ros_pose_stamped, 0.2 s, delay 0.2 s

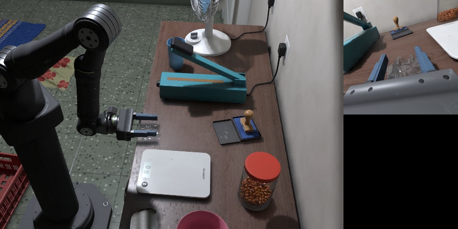R 393 300 850, 66 75 -2, 75 -66 0, 64. Camera 1104 -221 1759, -55 46 -70, 64 77 0
pose: {position: {x: 0.3934, y: 0.2996, z: 0.8501}, orientation: {x: -0.650, y: -0.293, z: -0.639, w: 0.289}}
gripper: {position: 0.0644}

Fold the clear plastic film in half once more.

pose: {position: {x: 0.3907, y: 0.3016, z: 0.8464}, orientation: {x: -0.650, y: -0.293, z: -0.639, w: 0.290}}
